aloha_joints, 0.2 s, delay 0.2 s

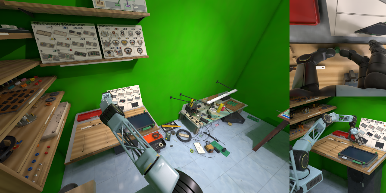R joints -24 74 -38 42 33 72 90, 969 157 28, 0 -9 -100, -1 -100 9, 10, tips 0 -19 158, 30 100 174, 0 15 160, -30 99 175. Torso joints 507. Base. Camera 22 167 840, 77 -34 -54, -40 -91 0
[-0.412, 1.291, -0.667, 0.738, 0.584, 1.261, 1.564, 0.07, 0.000, -0.019, 0.158, 0.030, 0.100, 0.174, 0.000, 0.015, 0.160, -0.030, 0.099, 0.175, 0.507, 0.000, 0.000, 0.000]

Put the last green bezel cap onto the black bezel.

[-0.412, 1.279, -0.668, 0.739, 0.579, 1.271, 1.564, 0.00, 0.000, -0.009, 0.152, 0.030, 0.095, 0.176, 0.000, -0.001, 0.151, -0.030, 0.095, 0.176, 0.507, 0.000, 0.000, 0.000]
